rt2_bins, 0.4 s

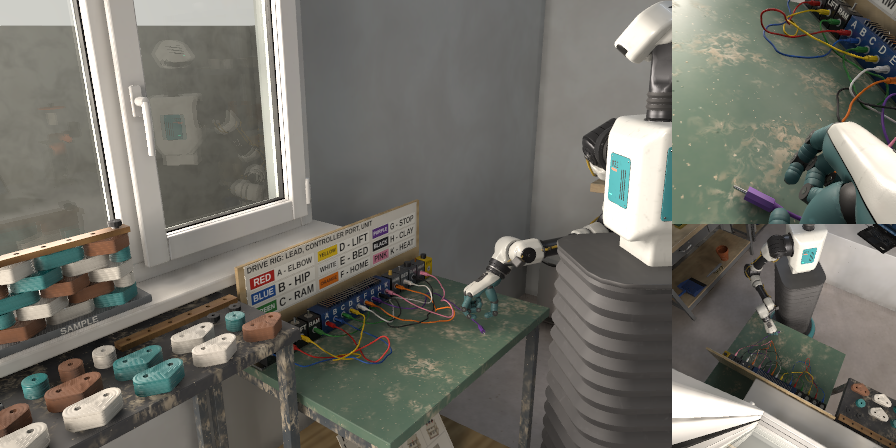R 295 -258 27, -2 28 -96, 100 9 0, 12, tips 17 28 106, 18 66 107, 6 44 74, -10 40 66, -21 39 59. Base. Camera 670 1159 783, 2 -95 -30, -100 -1 -4

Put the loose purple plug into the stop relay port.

0 129 136 111 127 129 126 224 128 128 128 128 128 128 128 128 128 128 128 128 128 128 128 128 128 128
